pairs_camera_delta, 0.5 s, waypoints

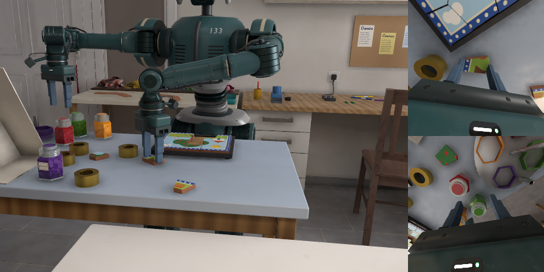R -466 -109 1180, -2 96 27, -86 -15 49, 61. L -141 54 1004, -2 96 27, 64 22 -74, 50. Base. Camera 343, 2 -96 -27

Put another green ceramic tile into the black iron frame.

L: position x=+23 y=-49 z=+21 rotation rx=-0.2 ry=+7.5 rz=+2.1 grip=-6 | base forward=+0 left=+0 turn_left=+0.0
